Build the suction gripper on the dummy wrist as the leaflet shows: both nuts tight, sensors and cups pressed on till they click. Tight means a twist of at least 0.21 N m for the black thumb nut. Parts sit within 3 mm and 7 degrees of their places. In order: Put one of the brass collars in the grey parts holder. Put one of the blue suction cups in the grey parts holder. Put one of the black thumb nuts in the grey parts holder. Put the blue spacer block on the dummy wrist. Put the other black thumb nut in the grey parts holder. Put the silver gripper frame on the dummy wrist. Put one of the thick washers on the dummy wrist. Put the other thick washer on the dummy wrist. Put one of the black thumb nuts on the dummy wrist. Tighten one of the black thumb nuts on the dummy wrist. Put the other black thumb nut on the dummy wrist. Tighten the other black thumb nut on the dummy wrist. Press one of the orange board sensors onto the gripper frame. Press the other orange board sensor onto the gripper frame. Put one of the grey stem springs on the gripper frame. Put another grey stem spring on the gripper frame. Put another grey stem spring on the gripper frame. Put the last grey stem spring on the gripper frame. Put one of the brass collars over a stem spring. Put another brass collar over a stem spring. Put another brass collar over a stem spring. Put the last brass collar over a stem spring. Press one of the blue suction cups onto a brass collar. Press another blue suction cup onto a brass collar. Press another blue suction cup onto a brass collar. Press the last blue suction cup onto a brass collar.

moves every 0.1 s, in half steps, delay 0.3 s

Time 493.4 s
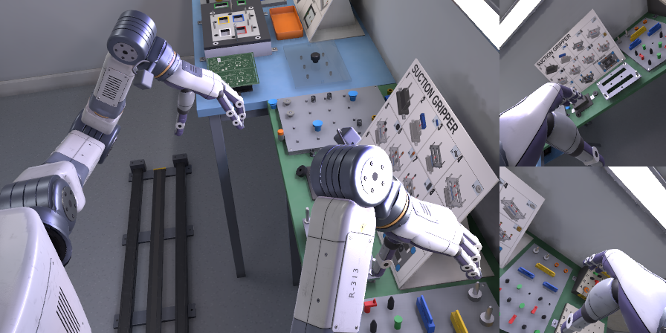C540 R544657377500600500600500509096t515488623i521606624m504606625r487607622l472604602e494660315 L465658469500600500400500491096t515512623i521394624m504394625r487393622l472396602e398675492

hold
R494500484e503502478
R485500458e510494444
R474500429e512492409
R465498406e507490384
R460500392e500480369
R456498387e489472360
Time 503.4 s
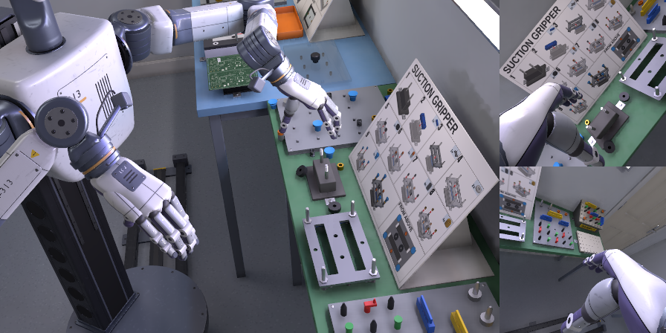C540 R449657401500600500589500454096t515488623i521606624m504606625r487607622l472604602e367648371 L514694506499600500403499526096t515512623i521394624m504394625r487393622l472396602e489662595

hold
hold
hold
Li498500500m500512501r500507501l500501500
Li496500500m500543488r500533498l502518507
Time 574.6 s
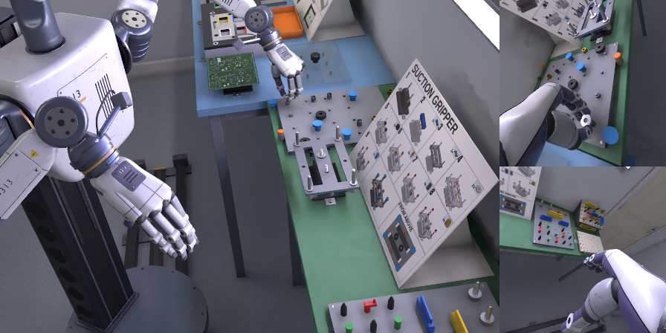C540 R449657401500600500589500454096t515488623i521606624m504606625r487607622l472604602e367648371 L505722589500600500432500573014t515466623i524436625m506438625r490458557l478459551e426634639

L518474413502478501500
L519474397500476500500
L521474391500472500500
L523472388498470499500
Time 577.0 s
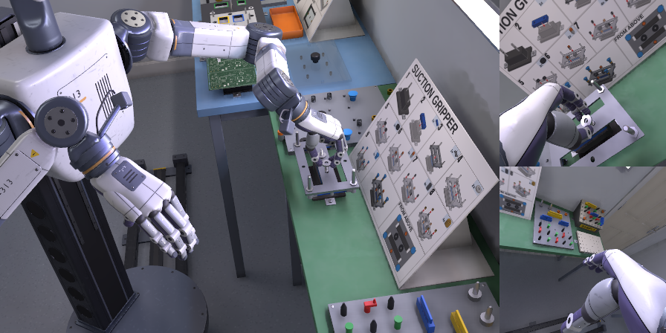C540 R449657401500600500589500454096t515488623i521606624m504606625r487607622l472604602e367648371 L523711499499600500400499499014t516467624i524437625m507439624r490457556l478459551e491677581

L499504502
L500508500
L500510500
hold
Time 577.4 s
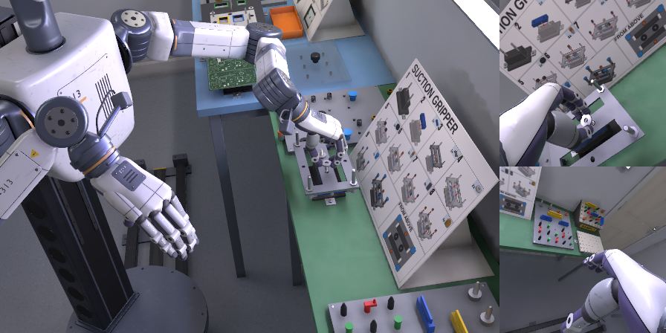C540 R449657401500600500589500454096t515488623i521606624m504606625r487607622l472604602e367648371 L523711499499600500400499499014t516466624i524436625m506439624r490457556l478459551e491677581

hold
hold
L500510500
L500518500t501493498i499505499m500501500
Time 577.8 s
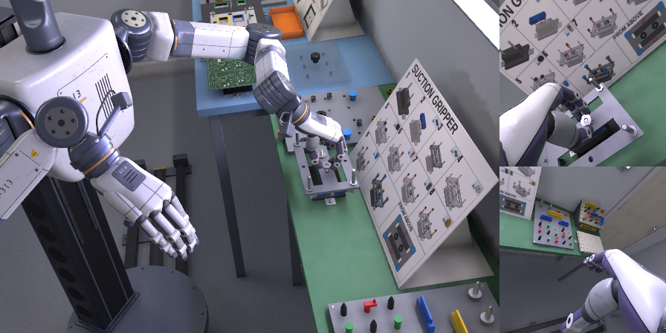C540 R449657401500600500589500454096t515488623i521606624m504606625r487607622l472604602e367648371 L523713499499600500400499499013t516466624i524436625m506439624r490457556l478459551e490678581

L500518500t500498500i500502500
Lt500501500i500499500m500499500
Lt500503500i500497500m500497500
L500500500t500505500i500494500m500495500
Lt500508500i500492500m500493500r500502503l500501502
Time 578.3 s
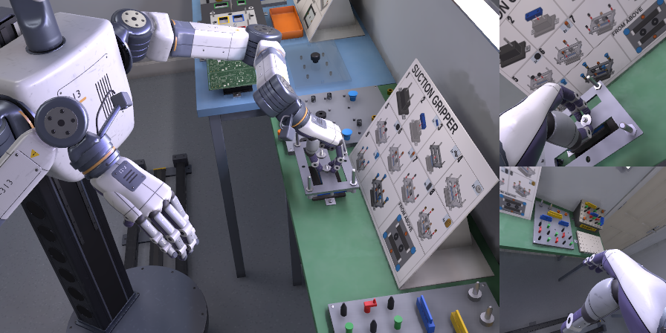C540 R449657401500600500589500454096t515488623i521606624m504606625r487607622l472604602e367648371 L523715499499600501400499499014t516467624i524436625m506439625r490457556l478459551e490679582

Li500492500r500501503l500502505
Li500497500m501496501r500502506l500501504
Lt499502500i500502500r500501503
Ll501500502
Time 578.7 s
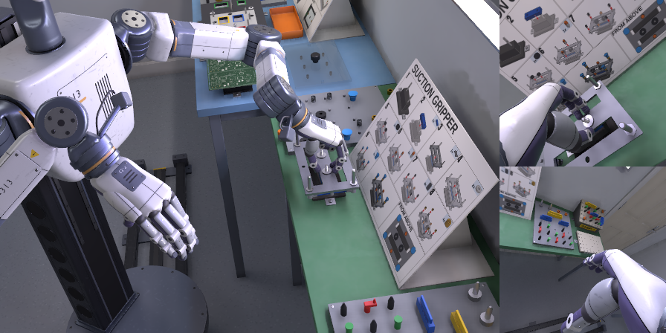C540 R449657401500600500589500454096t515488623i521606624m504606625r487607622l472604602e367648371 L523715499499600500400499499025t516472624i524431625m506434624r490457556l478459552e490679582

Lr500500502
Ll500500502
Lr500500502l500500502
Lr500500502
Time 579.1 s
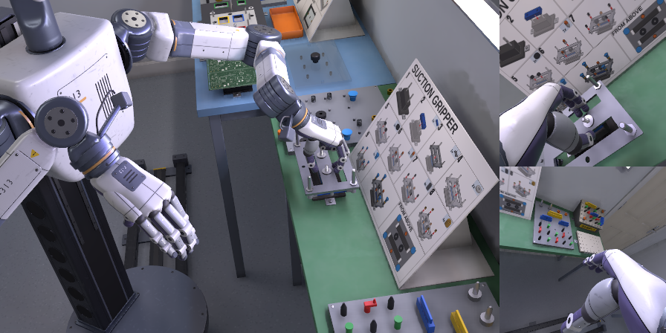C540 R449657401500600500589500454096t515488623i521606624m504606625r487607622l472604602e367648371 L523715499499600500400499499032t515476624i524429625m507430625r490459561l478460556e490679582

L502486501r500500502
L502460504r500500502l501500501
L509448523500496500500t500501500i500499500m500499500
L521458558500494500500r500501501l500501501e493468546
L535480587500492500500t500502500i500498500m500498500e479470573
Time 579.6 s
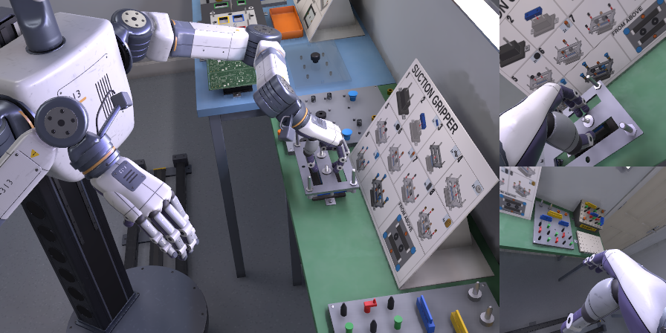C540 R449657401500600500589500454096t515488623i521606624m504606625r487607622l472604602e367648371 L523715499499600500400499499032t515477624i524430625m507430625r490459564l478460559e490679582

L540502605500490500500e466476588
L536518610500490500500t500503500i500498500m500497500e457482587
L533522612500490500500e452478588
L524524613500490500500t500503500i500497500m500497500e447474585
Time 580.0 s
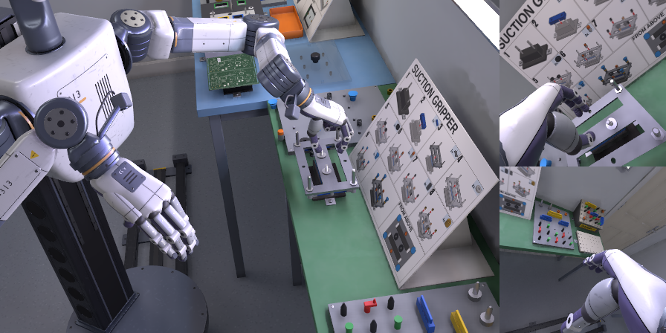C540 R449657401500600500589500454096t515488623i521606624m504606625r487607622l472604602e367648371 L527706509500600500400500496034t515478624i524429625m507429625r490460566l478461560e489673589

L511524614500490500500e442464584
L496522616501490498500e436456582
L483522614500490500500e429454580
L473524610500490500500
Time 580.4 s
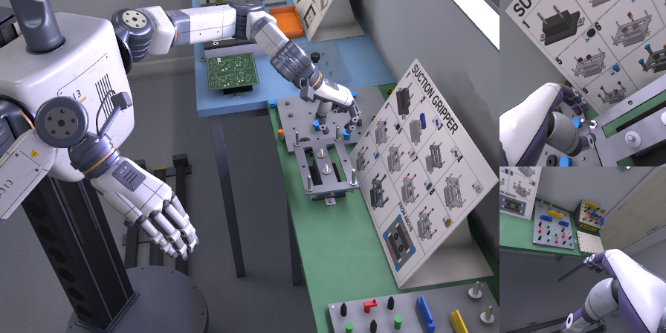C540 R449657401500600500589500454096t515488623i521606624m504606625r487607622l472604602e366648371 L534711531499600500401499489039t515480624i524426625m507426625r490460566l478461560e480669607

L471522606500492500500
L472524590500492500500
L478526567500494500500
L486522541500496500500
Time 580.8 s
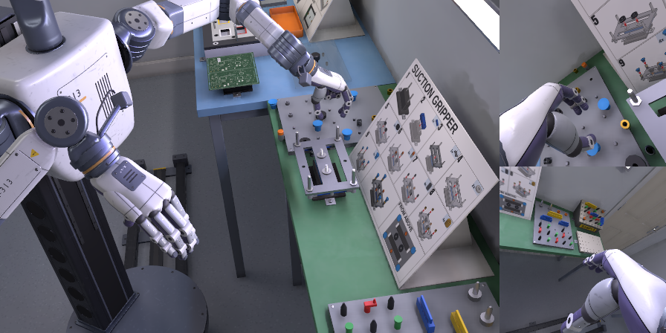C540 R449657401500600500589500454096t515488623i521606624m504606625r487607622l472604602e366648371 L531715554500600500402500482042t515481624i524425625m507425625r490460566l478461560e466660622

hold
L498504503
hold
hold
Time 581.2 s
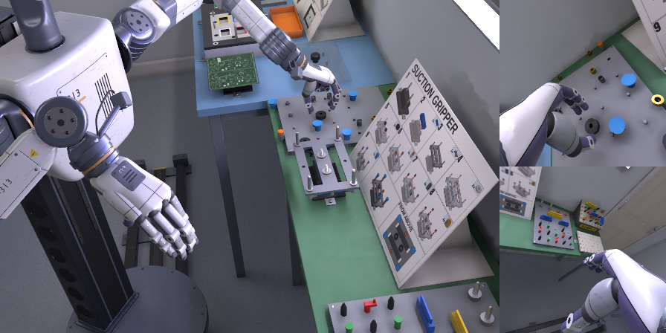C540 R449657401500600500589500454096t515488623i521606624m504606625r487607622l472604602e366648371 L527720568500600500402500478042t515482624i524424625m507425625r490460566l478461560e457650630

L500514500
L500530500
L500534500
L501528498
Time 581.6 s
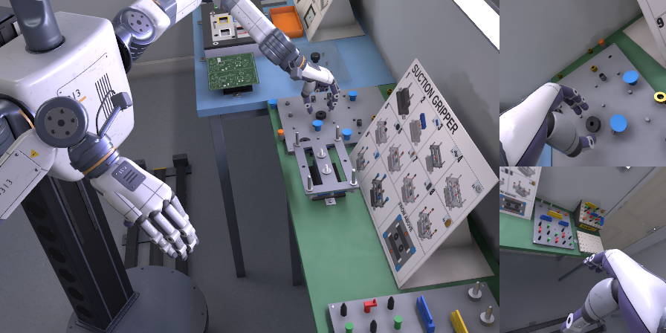C540 R449657401500600500589500454096t515488623i521606624m504606625r487607622l472604602e366648371 L527720569500600500402500478042t515482624i524424625m507425625r490460566l478461560e456650630

L500516500
hold
hold
Lt500495500i500505500m500506500
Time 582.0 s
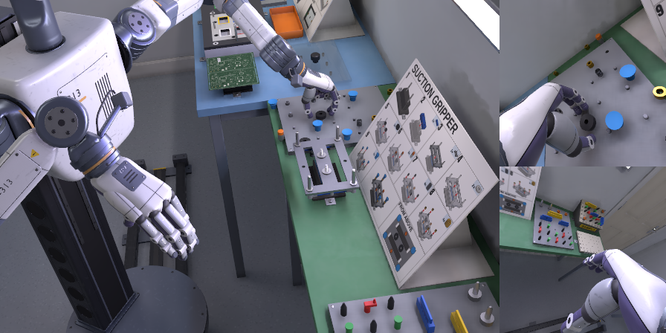C540 R449657401500600500589500454096t515488623i521606624m504606625r487607622l472604602e366648371 L527726569500600500402500478042t515482624i524424625m507424625r490460566l478461560e457652629

Li500511500m500511500
Lt500495500m500505500
Lt500496500i500505500m500505500
Lt500497500i500502500
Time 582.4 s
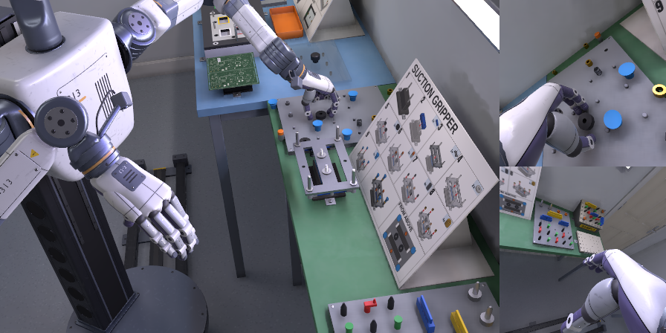C540 R449657401500600500589500454096t515488623i521606624m504606625r487607622l472604602e366648371 L527727569500600500402500478040t515481624i524425625m507426625r490460566l478461560e458652629

Lt500497500
Lt500496500
Lt501494499i499503499m499504499r500500499l501500499
Lt501487497i498507498m499507497r500500497l501500497
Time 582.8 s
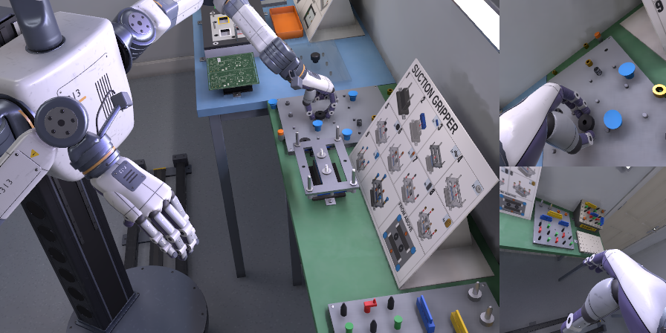C540 R449657401500600500589500454096t515488623i521606624m504606625r487607622l472604602e366648371 L527727569500600500402500478026t515475624i524435625m507434626r490460566l478461560e458652629

L500496500t502485496i498509498m499508497
L501490498t501488497i499507498m500505498r500500497l501500497
L501482498i499508498m500505498r500500497l501499497
L500478500t501490498i500506499m500504499r500500497
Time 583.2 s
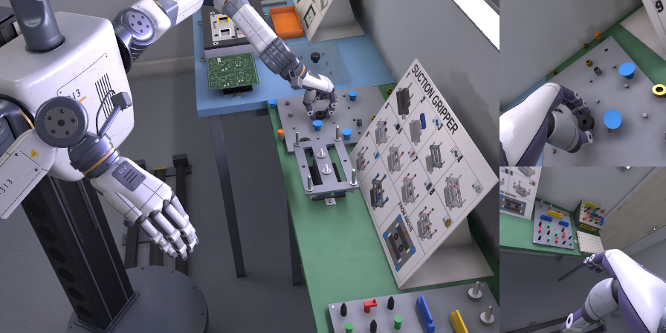C540 R449657401500600500589500454096t515488623i521606624m504606625r487607622l472604602e366648371 L527727569500600500402500478022t515473624i524435625m506436625r490460565l479461559e458652629

L499484502t501491498r500500497l500500498
Lt501492498i500505499m500503499r500500497l500500498
Lt500494499i499504499l500500498
L501500498t500496499i499503499m500501500r499499499l500499499
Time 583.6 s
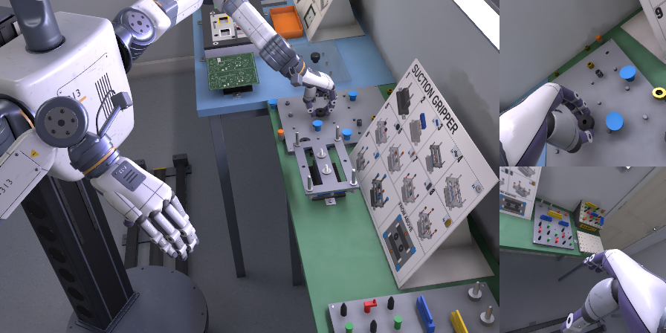C540 R449657401500600500589500454096t515488623i521606624m504606625r487607622l472604602e366648371 L527724568500600500402500478022t515473624i524436625m506437625r490460561l479460555e457651629

Lt500497499r499498500l500499500
L501490488500498500500t500498499i500502499m501500500r500498502l500499502
L499476470498496499500r500499503l500500503
L498462443499492497500t501495499i500503499m500501499
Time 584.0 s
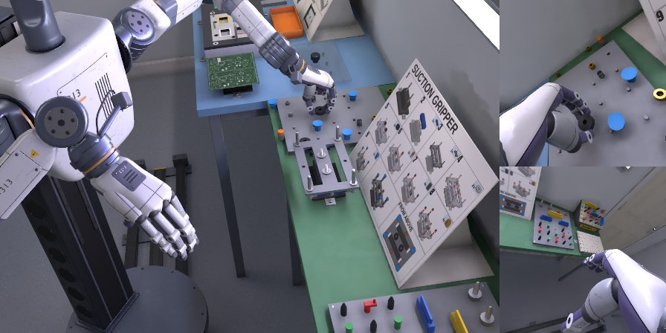C540 R449657401500600500589500454096t515488623i521606624m504606625r487607622l472604602e366648371 L527723569500600500402500478022t514474624i524436626m506437625r490460558l479460553e457651629

L496456420499488497500t501492499i499504499m500503499r499500500l501500500
L497452401499486497500t501489498i499505499m499504499r500499497l500499498
L496450396500486500500i499506499m500505499e578558428
L497450394500486500500r500499497l500499498e583552414
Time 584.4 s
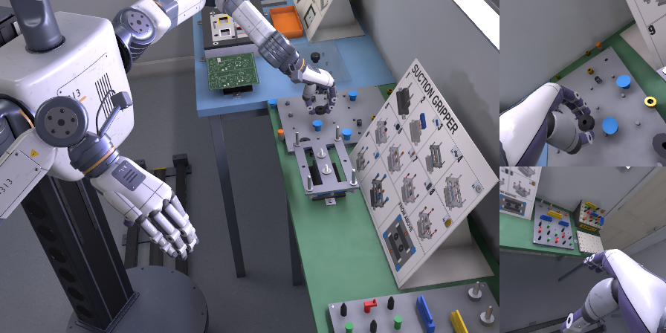C540 R449657401500600500589500454096t515488623i521606624m504606625r487607622l472604602e366648371 L526719563501600500403501475023t514474624i524436625m507436625r490459561l478460555e460654628

L497448394499486497500t501493499i499505499m500504499r500499498l500499498e581544403
L496450393499486497500t501494499i499504499m500502499l500500498e577538390
L495450395499484497500t501496499i499503499r500501500l501501500e573518383
L496450393500484500500t501497499m500501499r500501502l501501502e570490383
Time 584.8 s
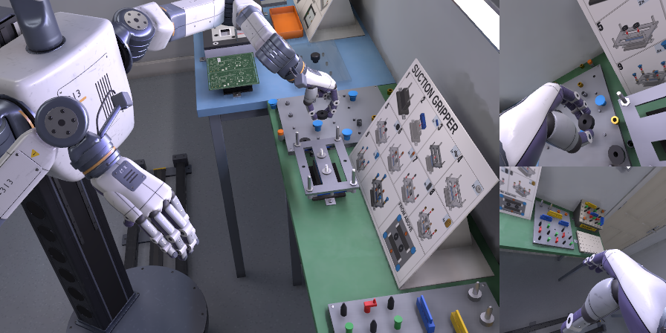C540 R449657401500600500589500454096t515488623i521606624m504606625r487607622l472604602e367648371 L526709543502600499406501466022t514473624i524436626m506437626r490458558l478459553e474665614

L496452393500486500500r500501503l501501503e564438391
L497464394499486497500t501497499i500502499m500500501r500501503l500501503e555416395
L496486396499486497500t501494499i500503499m500501500e541432397
L495524415499486497500t501493499i499504499m500502499e525464413
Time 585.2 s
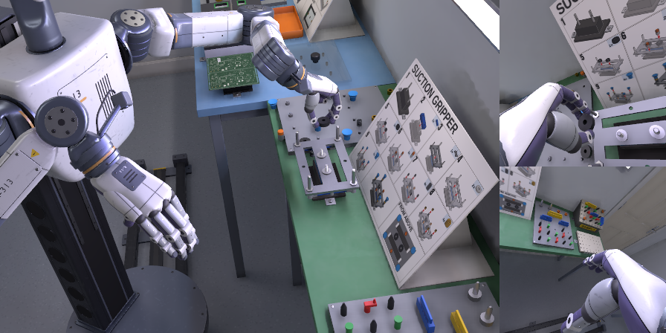C540 R449657401500600500589500454096t515488623i521606624m504606625r487607622l472604602e367648371 L525699522503600499410503456023t514474624i524436626m506437625r490458558l479459553e489669592

L499562448498488499500t501492499m500503499r500499498l500499498e513476446
L500576478498490499500i499505499e506482470
L501564496t501493499e502486489
L499538502t501495499i500504499m500502499e501492496
